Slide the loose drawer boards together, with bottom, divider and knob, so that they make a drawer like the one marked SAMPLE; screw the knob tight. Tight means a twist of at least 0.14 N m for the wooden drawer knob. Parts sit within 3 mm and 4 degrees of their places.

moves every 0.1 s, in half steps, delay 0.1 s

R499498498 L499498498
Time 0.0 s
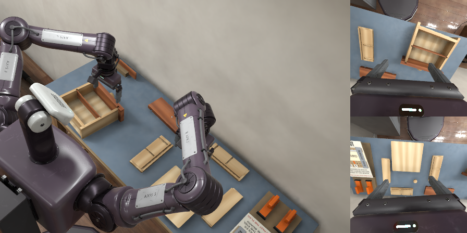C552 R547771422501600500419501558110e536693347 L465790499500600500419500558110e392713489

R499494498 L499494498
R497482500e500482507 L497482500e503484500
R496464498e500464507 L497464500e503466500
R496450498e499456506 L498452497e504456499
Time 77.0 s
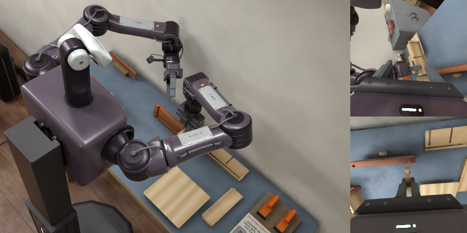C552 R550806472500600500571500430011e569710405 L530777489505550413496587549090e451721527

R497500500
hold
hold
hold
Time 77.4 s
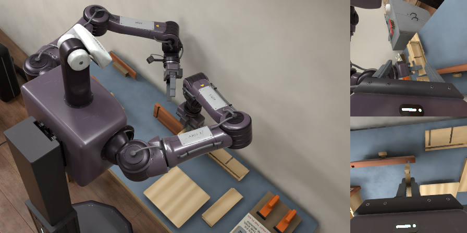C552 R550807472500600500571500430011e569710406 L530777489505550413496587549090e451721527

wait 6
R499498498 L496500495
L495500494
hold
hold
hold
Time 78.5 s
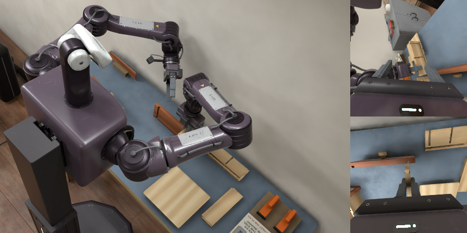C552 R551807472500600500571500430011e569710406 L530777488505550413496587549090e451721528

R499500498
R502500499
R502502499
R502506499498500501500
R502508499
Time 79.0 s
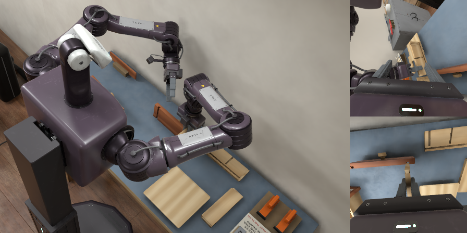C552 R551808472500600500571500430011e569710406 L530777488505550413496587549090e451721528

R499508498
R499506498
R499504498
Re496496511
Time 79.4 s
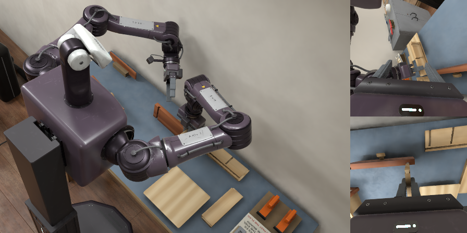C552 R552810472500600500571500430011e569711406 L530777488505550413496587549090e451721528

hold
hold
L496500498
hold
R497502500
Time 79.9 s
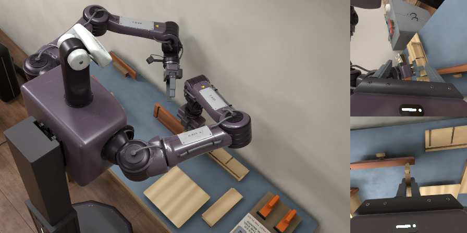C552 R552810472500600500571500430011e569710407 L530777489505550413496587549090e451721528

R497508500
R499518498
R499528498
R499540498
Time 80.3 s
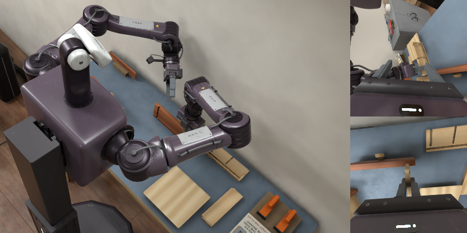C552 R552813472500600500571500430011e569712407 L529777489505550413496587549090e451721528

R499546498
R498550497
R498548497
R499540498
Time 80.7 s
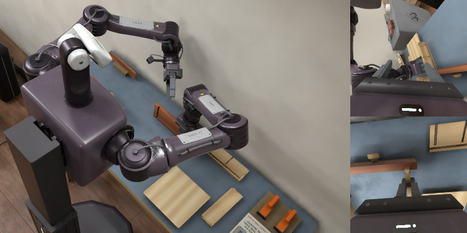C552 R552824472500600500571500430011e569717410 L530777489505550413496587549090e451721528

R499532498
R496518498
R497506500
R499502498
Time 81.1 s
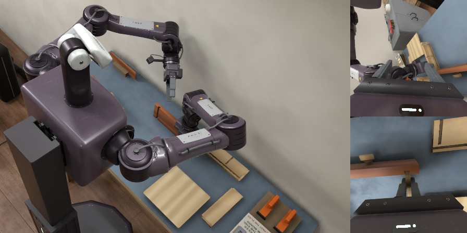C552 R552830472500600500571500430011e568722412 L530777489505550413496587549090e451721528

hold
hold
R499500498502500499521
hold
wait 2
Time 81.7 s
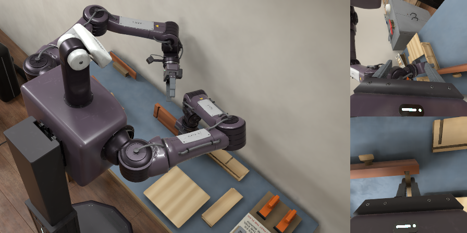C552 R552830472499600500571500430015e568722412 L529777489505550413496587549090e451721528

hold
hold
hold
hold
R497480500 L496500498504504489460
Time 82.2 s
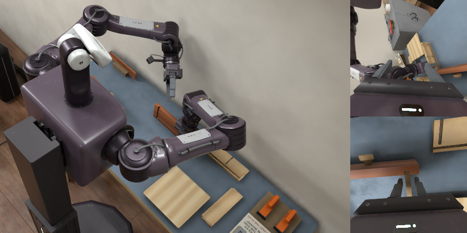C552 R552831472500600500571500430032e569722411 L530777489505550413496587549090e451721528

R497456500 L494502499508510474460
R499426498e498458491 L491504502515520456460
R502408496497506500540 L490506503521530442500
R522422493499524498540 L488508504523536435462
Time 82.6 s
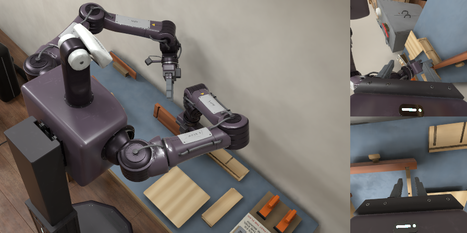C552 R552819472500600500571500429032e569717409 L529778489509555417523580556071e447721529

R546452488500542500540 L489510506525540433500
R575494483500566500540 L492508506528542434500
R594528479500584500540 L494508505529544435500
R602544476500592500540 L492510506530546437500
